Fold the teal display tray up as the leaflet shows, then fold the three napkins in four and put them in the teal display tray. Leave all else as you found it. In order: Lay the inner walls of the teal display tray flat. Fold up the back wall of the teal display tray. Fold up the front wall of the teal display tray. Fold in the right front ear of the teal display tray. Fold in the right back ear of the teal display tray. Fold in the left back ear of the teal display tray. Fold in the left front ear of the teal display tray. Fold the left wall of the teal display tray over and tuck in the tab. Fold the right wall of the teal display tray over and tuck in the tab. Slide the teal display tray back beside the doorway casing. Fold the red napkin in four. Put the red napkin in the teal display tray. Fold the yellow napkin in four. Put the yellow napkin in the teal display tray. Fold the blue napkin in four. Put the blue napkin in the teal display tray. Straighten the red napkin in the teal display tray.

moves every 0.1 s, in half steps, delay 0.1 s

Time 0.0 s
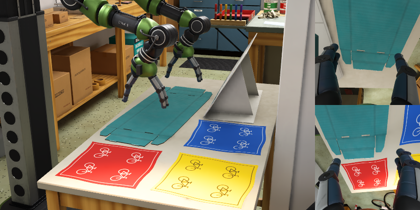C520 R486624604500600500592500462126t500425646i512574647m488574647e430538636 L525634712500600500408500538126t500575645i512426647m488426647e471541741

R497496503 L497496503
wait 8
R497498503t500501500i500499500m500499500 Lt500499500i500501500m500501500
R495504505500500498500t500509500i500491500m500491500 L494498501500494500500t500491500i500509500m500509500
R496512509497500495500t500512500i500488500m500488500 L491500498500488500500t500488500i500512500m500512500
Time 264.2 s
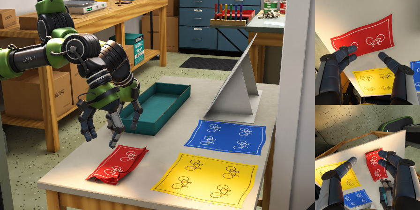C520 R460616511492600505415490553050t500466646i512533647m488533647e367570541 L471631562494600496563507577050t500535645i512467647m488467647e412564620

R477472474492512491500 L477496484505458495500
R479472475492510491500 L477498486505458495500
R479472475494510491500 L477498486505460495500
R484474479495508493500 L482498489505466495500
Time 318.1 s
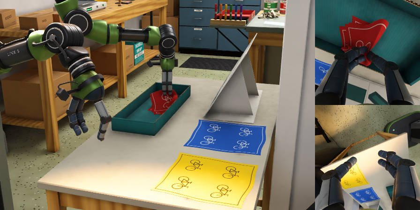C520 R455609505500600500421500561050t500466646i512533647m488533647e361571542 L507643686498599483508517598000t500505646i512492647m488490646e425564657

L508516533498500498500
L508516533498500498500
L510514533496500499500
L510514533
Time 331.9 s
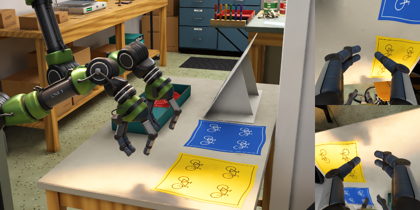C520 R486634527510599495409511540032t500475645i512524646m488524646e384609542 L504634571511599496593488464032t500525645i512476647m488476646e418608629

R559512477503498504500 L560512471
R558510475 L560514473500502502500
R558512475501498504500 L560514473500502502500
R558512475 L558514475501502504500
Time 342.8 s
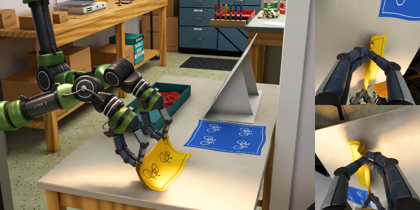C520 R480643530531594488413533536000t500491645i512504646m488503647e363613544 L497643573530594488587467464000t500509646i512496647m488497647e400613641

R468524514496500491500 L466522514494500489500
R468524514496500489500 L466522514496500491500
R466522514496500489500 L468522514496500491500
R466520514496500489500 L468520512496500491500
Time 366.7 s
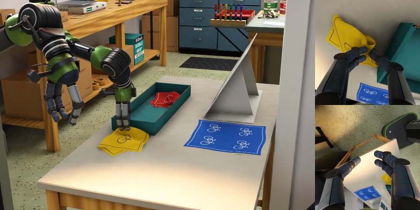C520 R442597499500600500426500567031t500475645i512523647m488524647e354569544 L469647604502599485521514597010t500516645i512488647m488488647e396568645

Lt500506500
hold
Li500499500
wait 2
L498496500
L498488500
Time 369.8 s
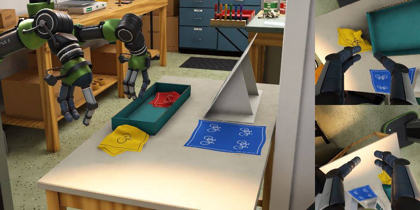C520 R449603513499600500421499562031t500475645i512523647m488524647e354569544 L479621615489598486560518578030t500524646i512477646m488477647e396568646

R544540596502486500500 L522480520505534495500
R542538596502486500500 L524480518503536495500
R542540596502486500500 L526482518505534495500
R542540596500484500500 L526482518503536493500
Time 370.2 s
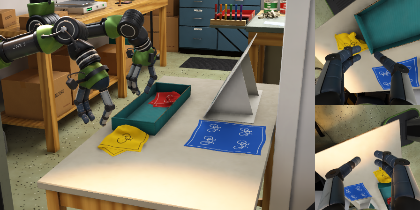C520 R456610529499600500417499555031t500475645i512523647m488524647e357569544 L483618619489599490576515564030t500524646i512477646m488477647e397568646

R540542596500484500500 L526484518503536493500
R540544594502486500500 L525486516502536491500
R540548592502486500500 L525486516502536491500
R539554588502486500500 L525488514502536491500
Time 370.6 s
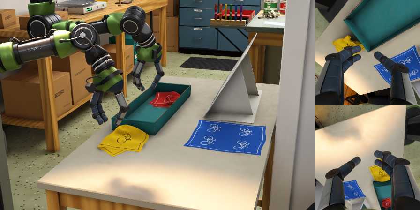C520 R464619548498600500412498547031t500475645i512523647m488524647e364568545 L489616622491599495589510544030t500524646i512477646m488477647e397568646

R538558586502484500500 L525488514503534493500
R538562584502484498500 L525488514503534493500
R536566583502484498500 L525488514501534492500
R534566585502484498500 L525488516501536492500
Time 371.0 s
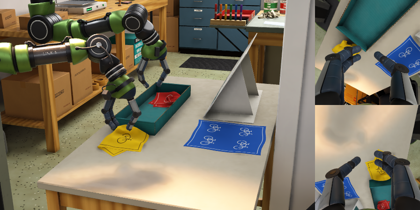C520 R470628561498600500408498539031t500475645i512523647m488524647e370567547 L493614624494600498596507527030t500524646i512477646m488477647e397568646

R532564584502486500500 L523488516502534491500
R527552570500488500500 L521490512503528493500
R520536551500490500500 L516492507501520496500
R511518528 L509494502500512498500
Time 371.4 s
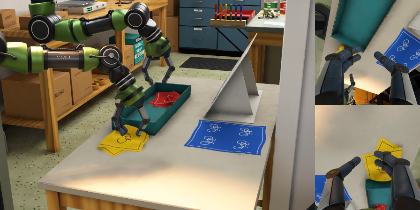C520 R476639574498600500405498532031t500475645i512523647m488524647e379565552 L497612627498600500600502508030t500524646i512477646m488477647e398568647

hold
R500500502502500498500
hold
hold
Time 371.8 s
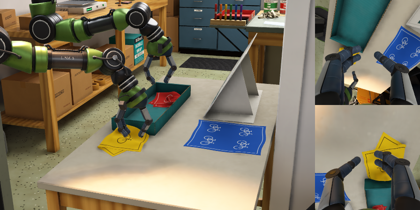C520 R477641577498600500405498530031t500475645i512523647m488524647e382564554 L498612627498600500600502504030t500524646i512477646m488477647e398568647

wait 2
R498500498
hold
L496498499
hold
R498498498
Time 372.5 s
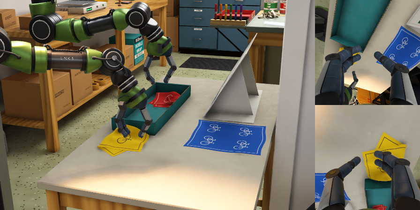C520 R477641577498600501405498530031t500475645i512523647m488524647e382564554 L498612627498600500600502504030t500524646i512477646m488477647e398568647

hold
R498498498
R498502500t500501500i500499500m500499500
R499506504500496500500t500505499i500496499m500496499
R500516510500492500500t500501500i500499500m500499500
R501526516500488500500t500505499i500495499m500495499
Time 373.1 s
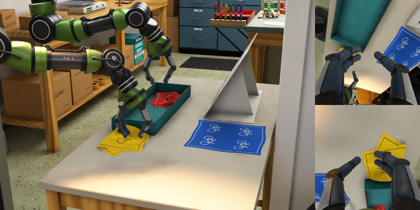C520 R477641577498600501404498530029t500476645i512523647m488523647e382564554 L498612627498600500600502504030t500524646i512477646m488477647e398568647

R502534520500486498500t500501500i500499500m500498500
R502538522500486498500t500504499i500497499m500497499
R502540520500488498500t500498501i500501501m500501501
R502542512500490500500t500503499i500497499m500497499
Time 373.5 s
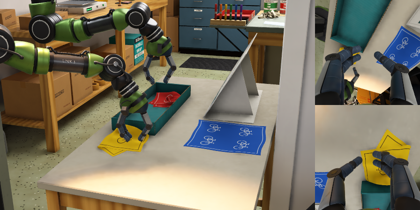C520 R478647580499600500403499522023t500480645i512520646m488520646e384563555 L498612627498600500600502504030t500524646i512477646m488477647e398568647

R499540506t500507498i500494499m500494499
R500530502t500499500i500500501m500501500
R500518500i500502501m500503501
Rt500495502m500504501
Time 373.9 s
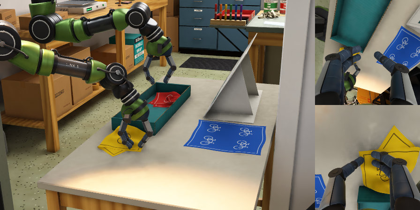C520 R478654582498600500402498518016t500484644i512516646m488516645e388562557 L498612627498600500600502504030t500524646i512477646m488477647e398568647

R498502498i500502500
Ri500502500m500502501
hold
Rm500503501
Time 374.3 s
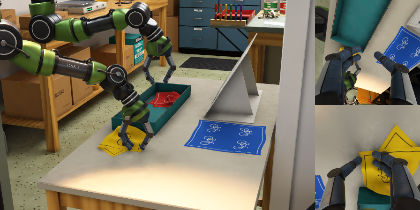C520 R479655582499600500402499518023t500479645i512519646m488519646e389561557 L498612627498600500600502504030t500524646i512477646m488477647e398568647

Rt500504500i500496500m500497501
hold
Rt500505500
Rt500505500i500496500m500496500
Rt500505500i500496500m500496500
Rt500505500
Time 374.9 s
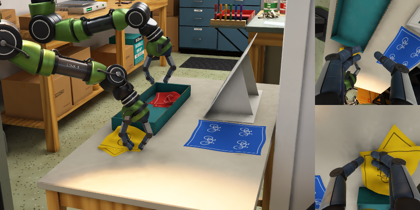C520 R478654582498600500402498518014t500484645i512515646m488515646e389561557 L498612627498600500600502504030t500524646i512477646m488477647e398568647

Rt500505500i500496500m500497501
Rt500505500i500496501m500497501
Rt500505500i500496500m500496500
Rt500505500i500495500m500496500
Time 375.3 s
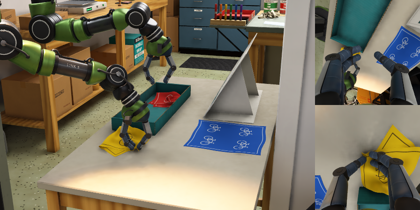C520 R479654582499600500402499518004t500490645i512511647m488512646e389561557 L498612627498600500600502504030t500524646i512477646m488477647e398568647

Rt500505500i500495500m500495500
Rt500505500i500495500
Rt500505500i500495500m500495500
Rt500501499i500493499m500500499
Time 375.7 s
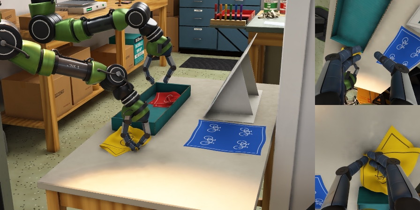C520 R479654582499600500402499518000t500494647i512508648m488510647e389561557 L498612627498600500600502504030t500524646i512477646m488477647e398568647

Rt500503499i500497499m500498499
Rt500507497i500494497m500495498
Rt500510496i500493497m500492498
hold
Ri500492497
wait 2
R496496499
R496486499
